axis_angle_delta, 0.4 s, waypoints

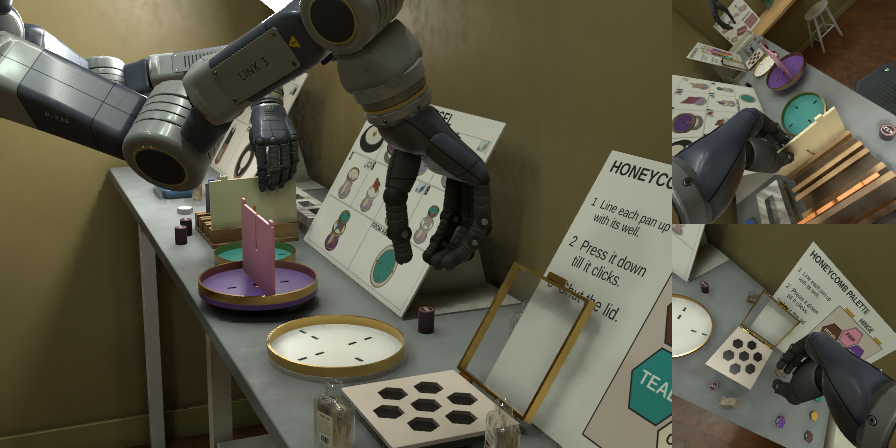R 563 -508 204, -17 -2 -99, 97 16 -17, 15, tips 15 32 124, 21 62 126, 4 62 125, -13 63 121, -28 65 109. L 527 259 111, 0 0 -100, -2 100 0, 1, tips 15 -38 125, 21 -55 126, 4 -53 126, -13 -51 122, -27 -53 109. Base. Camera 317 -1242 431, 21 94 -25, 98 -22 0

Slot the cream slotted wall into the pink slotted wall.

right position: 0.0 0.0 0.0; gripper: 1.6; thumb: 0.0 0.0 0.0; index: 0.0 0.0 0.0; middle: 0.0 0.0 0.0; ring: 0.0 -0.1 0.0; little: 0.0 0.0 0.0
left position: 0.1 0.0 3.0; gripper: 0.0; thumb: 0.1 -1.7 -0.6; index: -0.1 0.6 -0.3; middle: 0.1 0.4 -0.2; ring: 0.0 0.3 -0.1; little: 0.0 0.1 0.0
